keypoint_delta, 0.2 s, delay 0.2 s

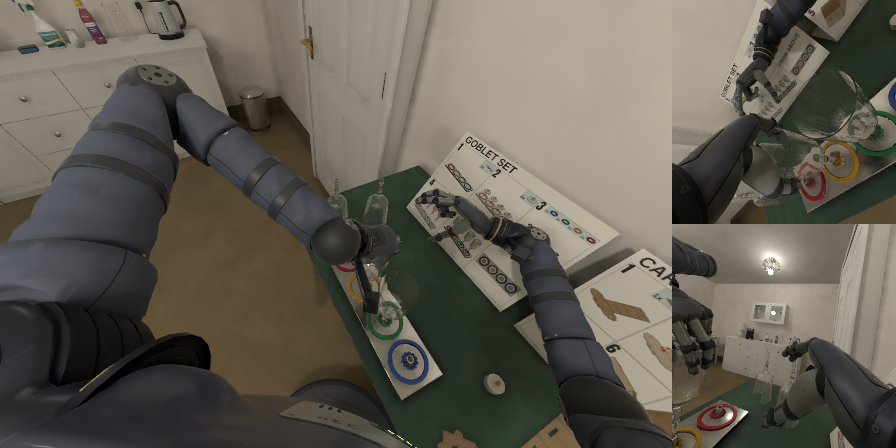R 232 488 404, -82 54 17, -33 -70 63, 92, tips 15 -7 124, 24 100 126, 6 100 125, -10 40 66, -21 39 60. L 81 488 296, -11 95 30, -92 2 -39, 64, tips 13 -10 124, 23 -87 126, 5 -89 125, -10 -43 56, -22 -42 51. Base. Head 20 51. Camera 670, 0 78 62, 100 0 0

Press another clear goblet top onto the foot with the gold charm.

R500500501502504496499498502t500499500i500500500m500500500r500500500l500500499 L499499501513499503486501492t503487499i500505500m501510499r500500500l500500500 B500500500 E499500
